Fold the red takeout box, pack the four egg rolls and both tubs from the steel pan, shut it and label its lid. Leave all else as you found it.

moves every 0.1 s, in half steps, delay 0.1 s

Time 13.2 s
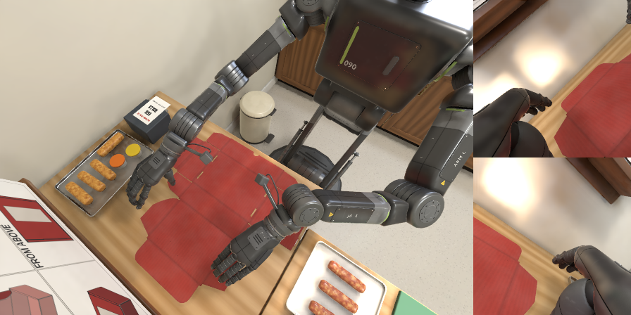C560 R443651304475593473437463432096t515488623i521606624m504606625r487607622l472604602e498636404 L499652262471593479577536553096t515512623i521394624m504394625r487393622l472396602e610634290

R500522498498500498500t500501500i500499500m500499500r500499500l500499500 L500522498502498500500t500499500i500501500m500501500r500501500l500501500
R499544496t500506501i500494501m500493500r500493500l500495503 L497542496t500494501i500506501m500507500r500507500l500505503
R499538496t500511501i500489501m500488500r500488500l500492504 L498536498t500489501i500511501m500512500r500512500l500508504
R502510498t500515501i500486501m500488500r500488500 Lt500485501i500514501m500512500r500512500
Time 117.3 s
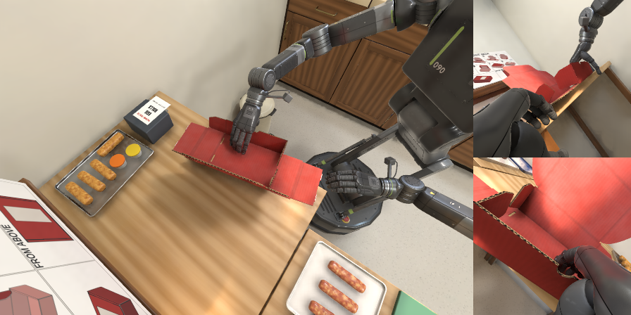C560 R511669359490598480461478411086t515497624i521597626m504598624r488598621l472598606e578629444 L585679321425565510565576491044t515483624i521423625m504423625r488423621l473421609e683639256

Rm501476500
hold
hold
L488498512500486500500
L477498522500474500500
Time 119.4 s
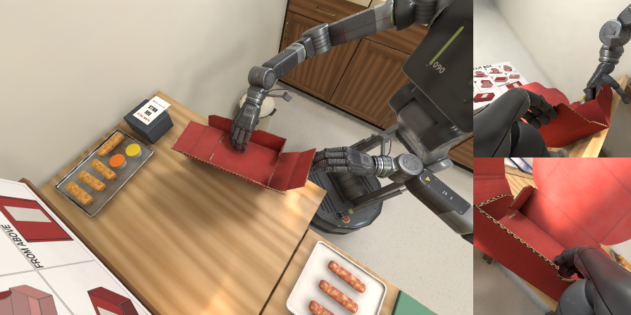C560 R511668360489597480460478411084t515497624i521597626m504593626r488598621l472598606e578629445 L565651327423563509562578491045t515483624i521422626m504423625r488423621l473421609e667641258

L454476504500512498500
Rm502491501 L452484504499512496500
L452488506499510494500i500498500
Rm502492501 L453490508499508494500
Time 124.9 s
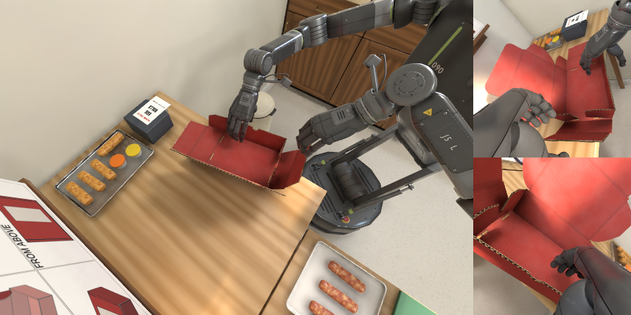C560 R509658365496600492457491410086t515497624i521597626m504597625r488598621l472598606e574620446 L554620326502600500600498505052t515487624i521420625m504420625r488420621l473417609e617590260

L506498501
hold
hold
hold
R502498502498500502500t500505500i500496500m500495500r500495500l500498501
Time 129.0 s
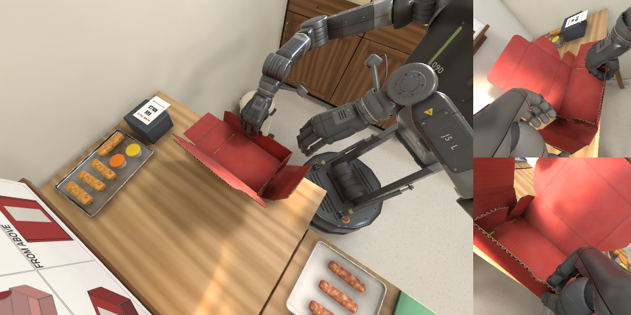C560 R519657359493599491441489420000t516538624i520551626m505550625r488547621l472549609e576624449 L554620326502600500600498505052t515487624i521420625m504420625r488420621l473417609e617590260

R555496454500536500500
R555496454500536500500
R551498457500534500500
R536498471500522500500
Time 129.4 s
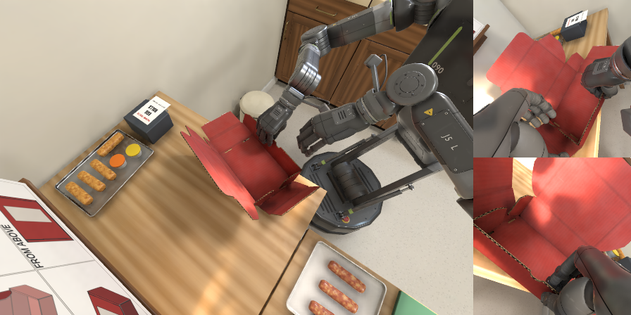C560 R531657350491599493422489438000t516538624i521550626m504549625r488547621l472549609e578629443 L554620326502600500600498505052t515487624i521420625m504420625r488420621l473417609e617590260

hold
R502498502
hold
hold
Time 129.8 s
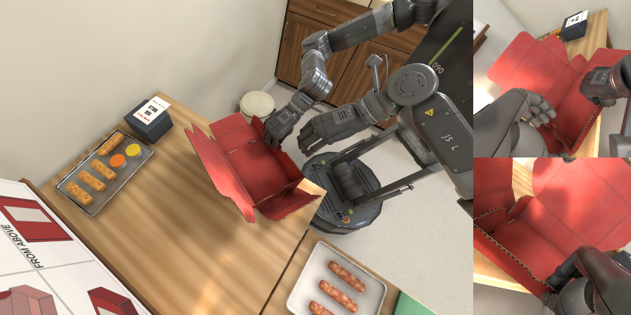C560 R533657347491599493418489444000t516538624i521550626m504549625r488547621l472549609e579632438 L554620326502600500600498505052t515487624i521420625m504420625r488420621l473417609e617590260

hold
Rt501516494i499490496m500497498r500499499 L507502481500512500500t500494500i500506500m500506500r500505500l500504500
R502494500t501500500i500501500m500499500r500500501 L514504461500524500500t500489500i500511500m500511500r500510500l500510500
R502474500t500499500m500501500r500501500l500501500 L517506448500530500500t500492499i500504500m500502499r500506500l500506500
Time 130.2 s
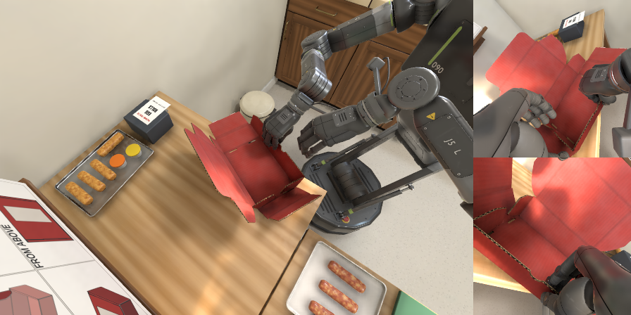C560 R533657347491599493418489444000t516537624i522550626m504550625r488548621l472549609e579632439 L555621324502600500600498499047t515485624i521422625m504423626r488422621l473419610e618590259

R506450501500500498500t500499500i499501500m500502500r500502500l500502500 L517508444500532500500t500499500m500501500r500501500l500499500
R521438503497502492500t500499499i500502500m500503499r500503499l500503500 L516508442500534500500t500498500i500503500m500503500r500503500l500501500
R543442503495506485500t500498500i500502500m500503500r500503500l500504500 L517508444500534500500t500493499i500506500m500504500l500505500
R572460504489512473500t499492500i500512499m500510500r500513501l499512500 L517508446500534500500t502479495i500512498m500506498
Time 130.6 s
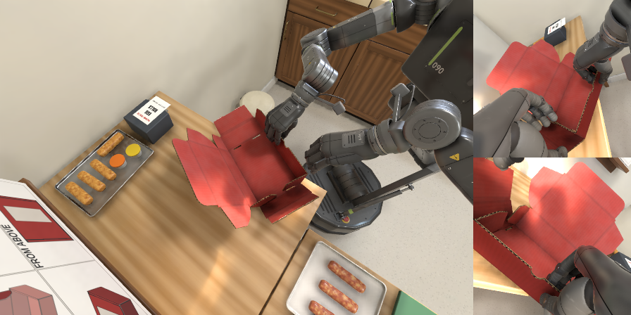C560 R538646347496600492417492445003t517535624i521553626m504553625r488551621l472552609e576629438 L558623310502600499596498472033t515477624i521429625m504429625r488429621l473425610e633593248

R596476504486516464500t499487500i500518500m500515500r500518501l500518500e510514500 L515510447500534500500t500498500i500502500m500502500l500501500
R608488504483516460500t499484500i500521500m500519500r500521501l500521500e516524501 L515510447500534500500t500496500i500503500m500503500l500501500
R608488504483516458500t499485500i500515500r500513500l500517500e520530499 L515508447500532500500t499510502i500496501m500499501
R608490504483516458500t499492500m500511500r500510500l501512500 L517508448500532500500t499506501
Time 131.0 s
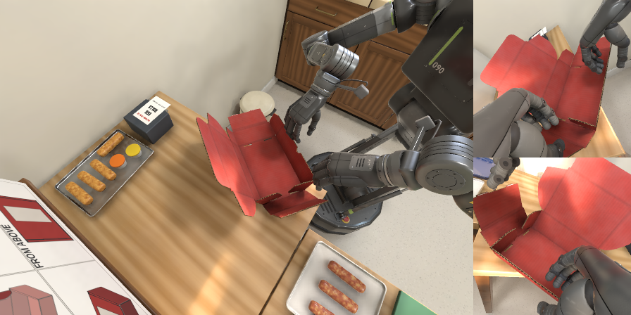C560 R557643347517597481411507454035t515521624i522573626m504569625r488570622l472571610e578632438 L561625300502600499588498452022t516470623i521434625m504432625r488430621l472428610e641594243

R600490503485516460500t500498500m500506500r499506499 L516506453500532500500
R563494503492510475500 L509504470500520500500
R525496502496504489500
hold
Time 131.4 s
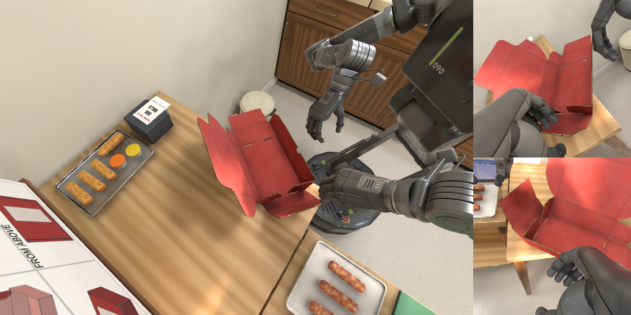C560 R574641347536588470411523461046t515516624i521577626m504577625r487578621l473580610e583638437 L563626291501600499578499437029t515476624i521431625m504431625r488430621l472428610e647595241

hold
hold
L503498504
hold
R501498504
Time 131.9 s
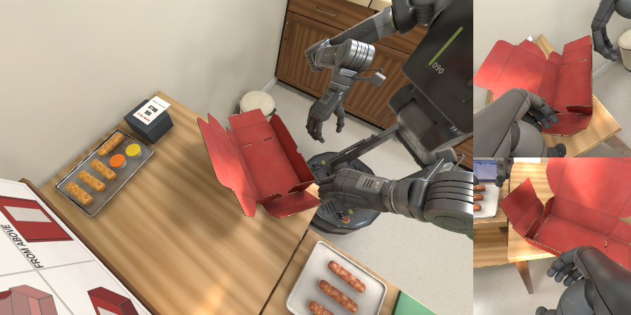C560 R574641347537588470411524461046t515517624i521577626m504577625r487578621l473580610e583639437 L563626291501600499578498438030t515476624i521431625m504430625r488430621l472428610e647595241

hold
hold
hold
B501497500
B506488502
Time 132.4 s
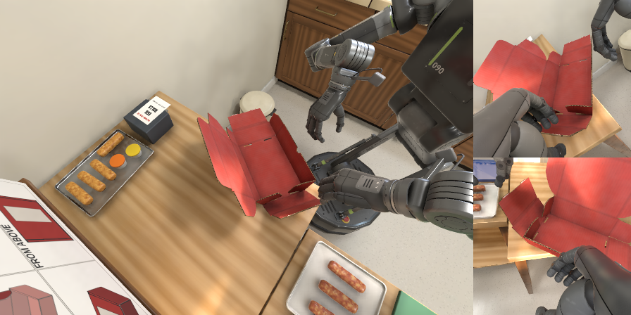C560 R574641347537588470411524461046t515517624i521577626m504577625r487578621l473580610e583638437 L563627291501600499578498438030t515476624i521431625m504430625r488430621l472428610e647596241

B512476504
B518465505
B523455506
B526448507
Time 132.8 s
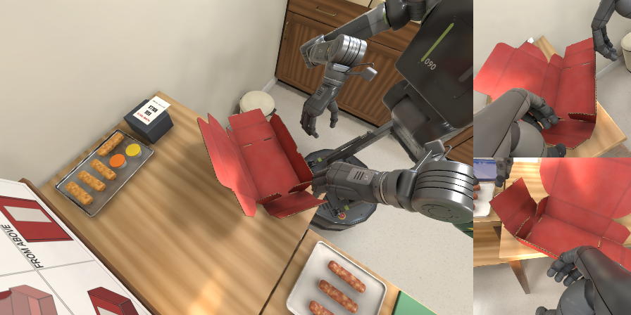C560 R568641354536588470411523460046t515517624i521577626m504577625r487578621l473580610e576639445 L558626297501600499579499438030t515476624i521431625m504430625r488430621l472428610e641595249

B527445508
B527446508
B526451508
B523456507
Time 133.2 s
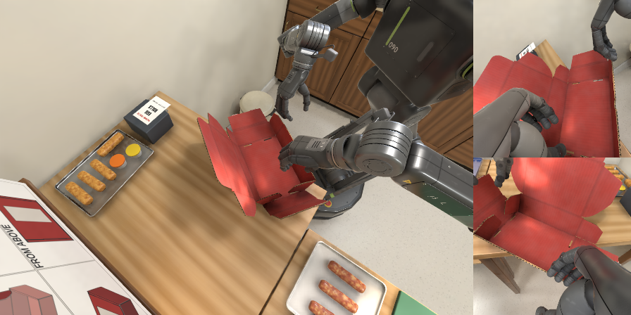C560 R547641373538588471412524458046t515517624i521577626m504577625r487578621l473580610e552638464 L539626317501600499580498440030t515476624i521431625m504430625r488430621l472428610e623595271

B518465505
B512476503
B505489502
hold
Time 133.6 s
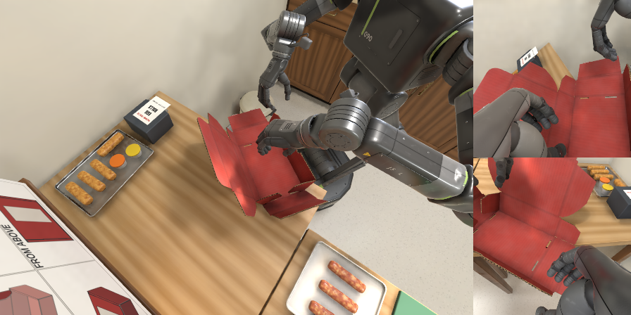C560 R537641382538588471413524457046t515517624i521577626m504577625r487578621l473580610e543639471 L529627326502600499581498441030t515476624i521431625m504430625r488430621l472428610e617595278

hold
hold
hold
hold
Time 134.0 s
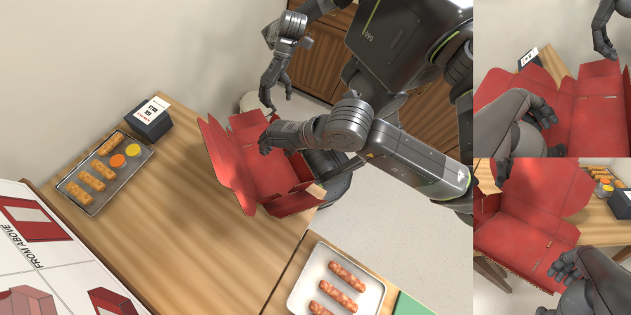C560 R539641381538588472413523457046t515517624i521577626m504577625r487578621l473580610e543639471 L531626324501600499581499442030t515476624i521431625m504430625r488430621l472428610e617595279

hold
hold
hold
hold
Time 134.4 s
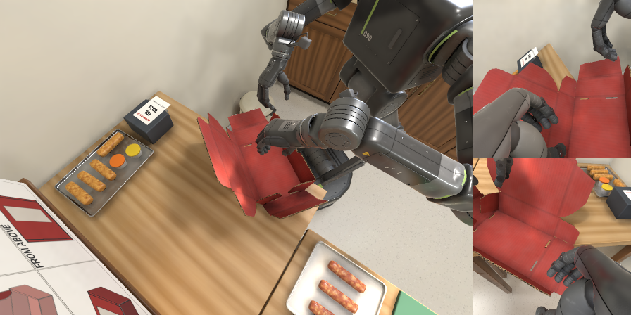C560 R538641382538588471413524457046t515517624i521577626m504577625r487578621l473580610e543639472 L530627325501600499581498442030t515476624i521431625m504430625r488430621l472428610e616595279

hold
L510538508500508500500
L516580511500516500500
L520602511500518500500
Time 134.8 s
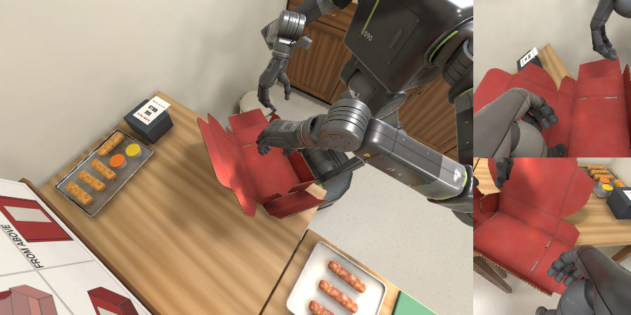C560 R538641382538588471413524457046t515517624i521577626m504577625r487578621l473580610e543638472 L530629325501600499580498440030t515476624i521431625m504430625r488430621l472428610e617597279

L520598509500516500500
L515598505500512500500
L507594503
L502580502e503524506
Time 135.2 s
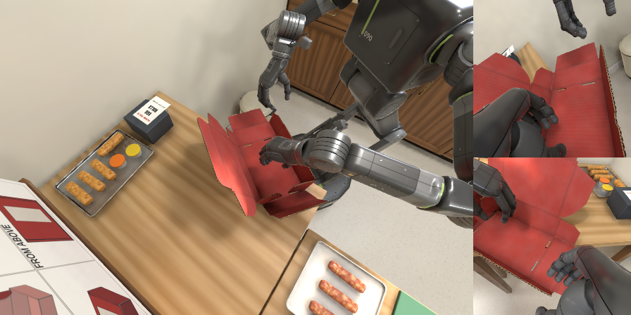C560 R538641382538588471413524457046t515517624i521577626m504577625r487578621l473580610e543638472 L534651327502600499572498431030t515476624i521431625m504430625r488430621l472428610e620605280

L502564502
L502546502
L500532502
R501502494500504500500 L486514492
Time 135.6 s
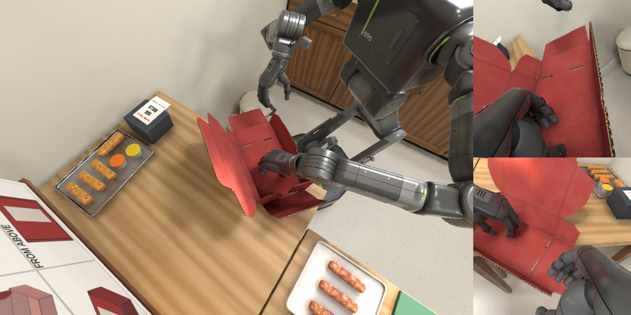C560 R538641382538588471413524457046t515517624i521577626m504577625r487578621l473580610e543639472 L534666327502600499572498431030t515476624i521431625m504430625r488430621l472428610e621610281

R500508486500508500500 L474510478t500499500
R497510480500508500500 L462510468
R494510479500508500500 L460510466t496499500
R494510479500508500500 L460510466
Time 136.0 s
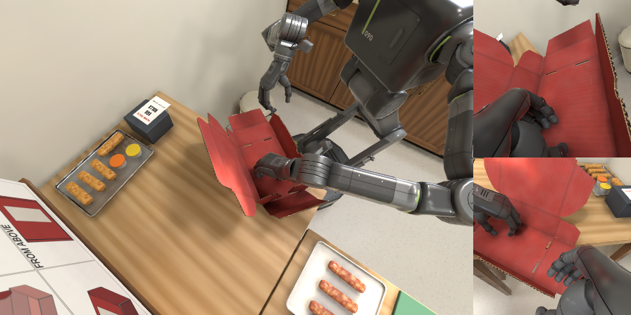C560 R538642379537588470411523460046t515517624i521577626m504577625r487578621l473580610e543639469 L530667324501600499572498431029t518476624i521432625m504431625r488430621l472428610e618611282

R495510481500508500500 L462510468498498500500t497496499i500501500m500501500
R497510480500510500500 L471516475t498494499i500502500
R497508482500508500500 L483520483
R496506490500506500500 L492522489m500501500
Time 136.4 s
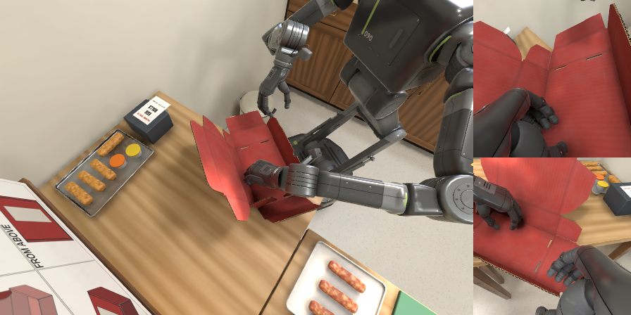C560 R537644375535588468409523466046t515517624i521577626m504577625r487578621l473580610e544640465 L522667318501600499573499431027t518474624i521432625m504432625r488430621l473429610e612612284

R497502496 Lt497497500
Lt496498500
Lt496499500m500499500
Li500499500
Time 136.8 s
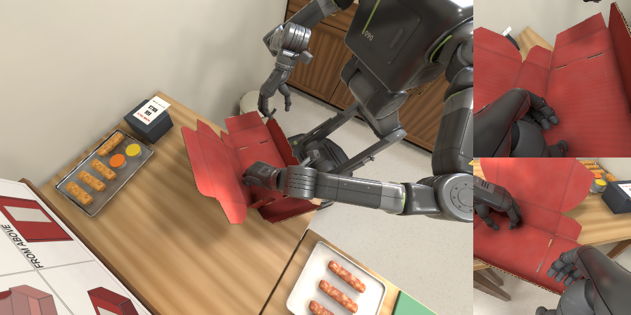C560 R537645374534588467408523468046t515517624i521577626m504577625r487578621l473580610e544641464 L521667317501600499573499431025t520473624i521434625m504433625r488430621l473429610e611612285

Lt496500500
R493500497 Li500498501
R491502495 Lt496498500i499500500
Lt496497500
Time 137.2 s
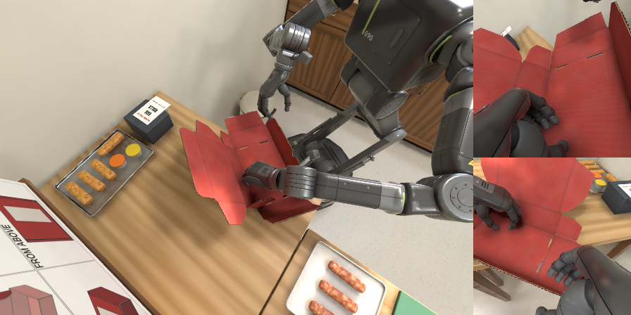C560 R537645373534588467408523468046t515517624i521577626m504577625r487578621l473580610e544641464 L521667317501600499573498431025t520473623i522434624m504432624r488430621l474429609e611612285

hold
hold
R525500516497500509500 L501502496m500501501
R552500534495502515500 L506486501
R559512538494504521500 L522482521500502500500t497499500m500501500
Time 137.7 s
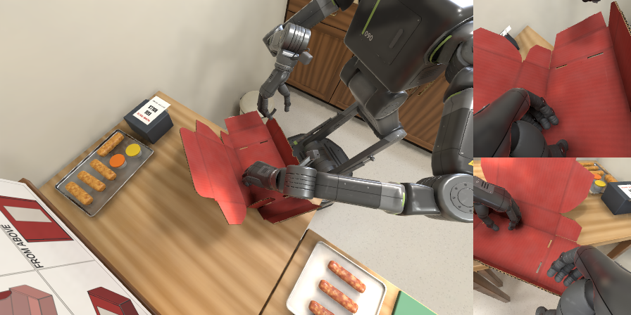C560 R540646375530589466407519468046t515517624i521577626m504577625r487578621l473580610e546643467 L521666317502600499573498431023t517471623i521433624m504432625r488430621l473429610e612611284

R551524534492502526500 L539486540t499505501i500497501m500499500e526488487
R532536521490500526500 L541500540500502502500t499505501
R512544510490500524500 L532510531500502502500
R498550502492500524500 L516524520500502500500m500499500
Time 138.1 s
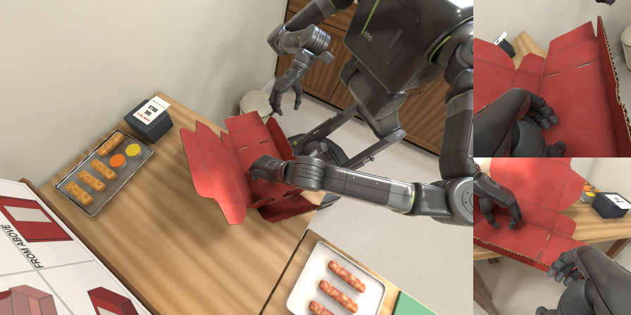C560 R548651380513590460405500469046t515517624i521577626m504577625r487578621l473580610e554648477 L528665323501600499572499430028t515474624i521431625m504431625r488430621l473429610e617610282

R494546501494500523500e525510536 L503526508
R496530503496500515500 L502526502
hold
Li501500500
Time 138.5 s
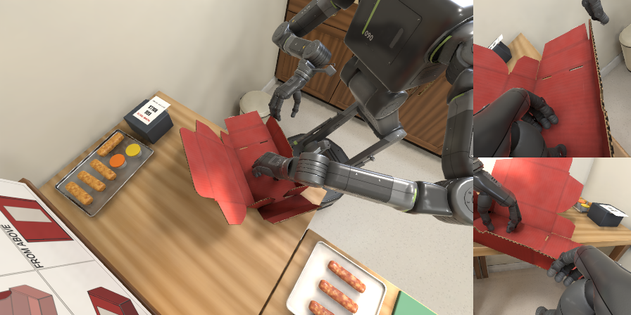C560 R547659380502590456406487469046t515517624i521577626m504577625r487578621l473580610e557649482 L529666325500600498571499430030t515476624i520431625m504431625r488430621l473429610e617611283

hold
R491500497 Li501499500
R474498490
R456498481 Lt500498500
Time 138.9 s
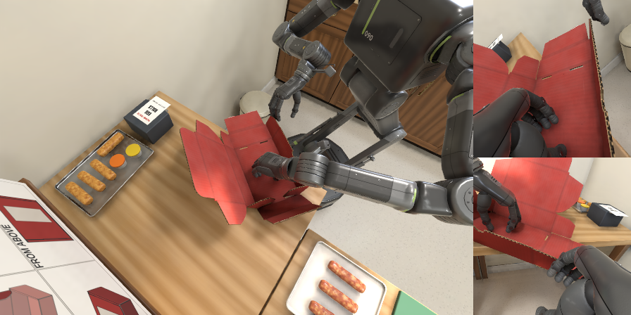C560 R547659380501590456406487469046t515517624i521577626m504577625r487578621l473580610e557649482 L529666325500600498572498430030t515476624i521431625m504431625r488430621l473429610e617611283

R447496473
R446494469 Li500500501
R453490463m500501501e476488468
R460488458i500501500e477488459
